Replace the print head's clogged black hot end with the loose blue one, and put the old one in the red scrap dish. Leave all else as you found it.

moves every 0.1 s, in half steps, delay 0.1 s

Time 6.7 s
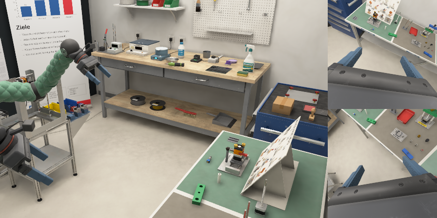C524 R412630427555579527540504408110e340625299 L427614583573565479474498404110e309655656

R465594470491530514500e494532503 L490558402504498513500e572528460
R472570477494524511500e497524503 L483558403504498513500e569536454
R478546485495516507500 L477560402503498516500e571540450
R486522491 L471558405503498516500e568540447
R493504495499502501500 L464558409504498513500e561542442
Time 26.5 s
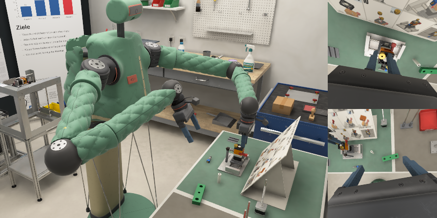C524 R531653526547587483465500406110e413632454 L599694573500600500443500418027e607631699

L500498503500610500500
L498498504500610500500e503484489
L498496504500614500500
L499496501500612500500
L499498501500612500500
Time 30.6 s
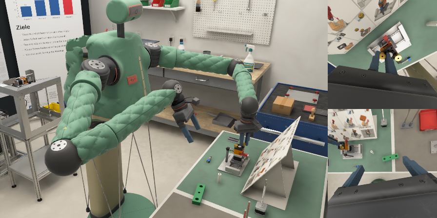C524 R531653526547587483465500406110e414632454 L600694573500600500404500473017e608627699

L499498501500390500500
L499498501500390500500
L500498503500390500500e497514494
L500498503500388500500
L498498504500386500500
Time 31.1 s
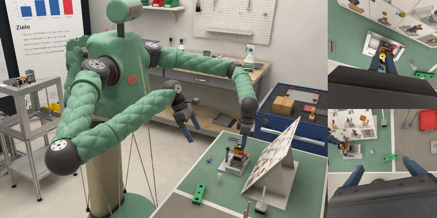C524 R531653526547587483465500406110e413632454 L600694573500600500474500403017e607631699

L497498503500388500500
L499498501499386501500
L499498501499388501500
L500498503500390500500e496520493
L500498503500396500510
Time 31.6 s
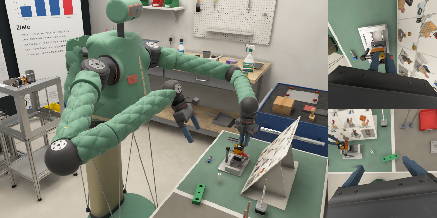C524 R531653526547587483465500406110e413632454 L599694573500600500570500429017e605637700

L500498503500436500500
L500498503500476500500
hold
L498496504500508500500
L497496503499546499500
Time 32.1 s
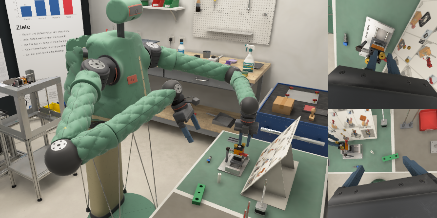C524 R531653526547587482465500406110e413632454 L600694573500600500592500461027e605639699

L499498501499586499500
L500498503500608500500
L500496503500614500500e505480490
L500496503500614500500
L498498504500610500500
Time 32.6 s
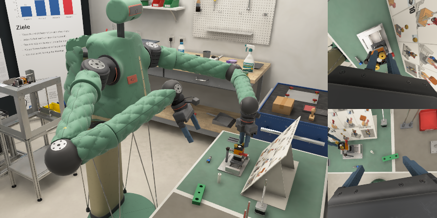C524 R531653526547587483465500406110e413632454 L600694573500600500532500405027e606635700

L499496501499610499500
L499496501499610499500e505480490
L498498504500612500500
L500498503500614500500
L500496503500612500500
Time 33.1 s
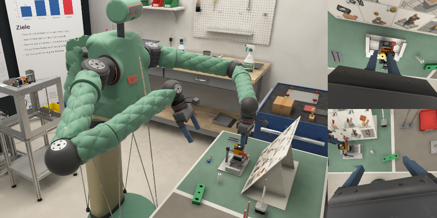C524 R531653526547587483465500406110e413632454 L599694573500600500434500425027e607630699

L498496504500610500500
L498496504499612499500
L499496501499614499500e503482489
L499498501500612500500
L500498503500610500500
